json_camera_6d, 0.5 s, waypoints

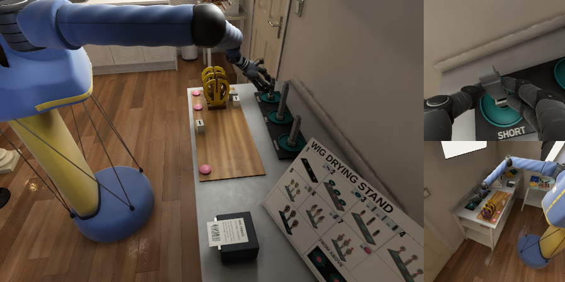R 309 -313 1280, 78 39 49, -14 87 -47, 28, tips 0 -24 179, 15 21 180, -15 31 178. Base. Camera 1556, -2 -74 -68
{"arm": {"position": [0.309, -0.313, 1.280], "rotation": [0.609, -0.302, -0.734, -0.141, 0.869, -0.474], "gripper": 0.028, "thumb": [0.000, -0.024, 0.179], "index": [0.015, 0.021, 0.180], "middle": [-0.015, 0.031, 0.178]}, "base": [0.000, 0.000, 0.000]}

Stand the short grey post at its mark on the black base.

{"arm": {"position": [0.315, -0.312, 1.282], "rotation": [0.520, -0.340, -0.784, -0.092, 0.890, -0.447], "gripper": 0.013, "thumb": [0.000, -0.018, 0.177], "index": [0.015, 0.008, 0.176], "middle": [-0.015, 0.032, 0.178]}, "base": [0.000, 0.000, 0.000]}
